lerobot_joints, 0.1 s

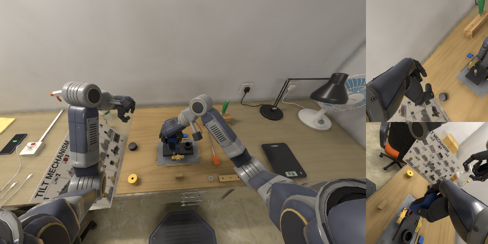R joints 12 40 -43 93 57 -93 -45, 436 20 242, 6 0 -100, -3 100 0, 34, tips 26 23 124, 20 73 125, 4 70 126, -13 67 121, -28 68 109. L joints 25 42 -24 104 27 -103 -1, 525 200 324, 0 0 -100, -96 28 0, 11, tips 18 -29 107, 17 -65 108, 7 -44 74, -10 -40 66, -22 -39 59. Torso joints 673. Base. Head -4 50. Camera 111 -5 760, 64 -5 -77, -7 -100 0
{"right_j1.pos": 12.5, "right_j2.pos": 39.8, "right_j3.pos": -43.1, "right_j4.pos": 93.0, "right_j5.pos": 57.0, "right_j6.pos": -92.9, "right_j7.pos": -45.1, "right_grip.pos": 35, "right_thumb_x.pos": 26.0, "right_thumb_y.pos": 22.8, "right_thumb_z.pos": 124.2, "right_index_x.pos": 20.3, "right_index_y.pos": 73.2, "right_index_z.pos": 125.4, "right_middle_x.pos": 3.9, "right_middle_y.pos": 70.3, "right_middle_z.pos": 125.8, "right_ring_x.pos": -12.7, "right_ring_y.pos": 67.0, "right_ring_z.pos": 120.8, "right_little_x.pos": -27.7, "right_little_y.pos": 68.0, "right_little_z.pos": 108.9, "left_j1.pos": 25.0, "left_j2.pos": 42.2, "left_j3.pos": -24.1, "left_j4.pos": 103.9, "left_j5.pos": 27.2, "left_j6.pos": -103.4, "left_j7.pos": -1.4, "left_grip.pos": 11, "left_thumb_x.pos": 17.7, "left_thumb_y.pos": -28.9, "left_thumb_z.pos": 106.6, "left_index_x.pos": 17.5, "left_index_y.pos": -65.3, "left_index_z.pos": 107.6, "left_middle_x.pos": 6.6, "left_middle_y.pos": -43.7, "left_middle_z.pos": 73.7, "left_ring_x.pos": -9.6, "left_ring_y.pos": -40.1, "left_ring_z.pos": 65.9, "left_little_x.pos": -21.6, "left_little_y.pos": -39.2, "left_little_z.pos": 59.5, "t1.pos": 673.4, "forward.pos": 0.0, "left.pos": 0.0, "turn_left.pos": 0.0, "pan.pos": -4.2, "tilt.pos": 49.9}

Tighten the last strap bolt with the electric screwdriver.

{"right_j1.pos": 13.8, "right_j2.pos": 38.0, "right_j3.pos": -42.7, "right_j4.pos": 96.6, "right_j5.pos": 53.5, "right_j6.pos": -92.8, "right_j7.pos": -39.4, "right_grip.pos": 20, "right_thumb_x.pos": 22.6, "right_thumb_y.pos": 58.7, "right_thumb_z.pos": 110.3, "right_index_x.pos": 20.4, "right_index_y.pos": 52.1, "right_index_z.pos": 119.4, "right_middle_x.pos": 4.7, "right_middle_y.pos": 58.6, "right_middle_z.pos": 121.1, "right_ring_x.pos": -12.2, "right_ring_y.pos": 62.7, "right_ring_z.pos": 119.4, "right_little_x.pos": -27.6, "right_little_y.pos": 67.9, "right_little_z.pos": 108.9, "left_j1.pos": 25.0, "left_j2.pos": 42.2, "left_j3.pos": -24.1, "left_j4.pos": 104.0, "left_j5.pos": 27.2, "left_j6.pos": -103.4, "left_j7.pos": -1.4, "left_grip.pos": 11, "left_thumb_x.pos": 17.6, "left_thumb_y.pos": -29.0, "left_thumb_z.pos": 106.6, "left_index_x.pos": 17.4, "left_index_y.pos": -65.2, "left_index_z.pos": 107.5, "left_middle_x.pos": 6.6, "left_middle_y.pos": -43.8, "left_middle_z.pos": 73.9, "left_ring_x.pos": -9.6, "left_ring_y.pos": -40.1, "left_ring_z.pos": 65.4, "left_little_x.pos": -21.4, "left_little_y.pos": -39.2, "left_little_z.pos": 59.5, "t1.pos": 673.5, "forward.pos": 0.0, "left.pos": -0.1, "turn_left.pos": 0.0, "pan.pos": -4.2, "tilt.pos": 49.9}
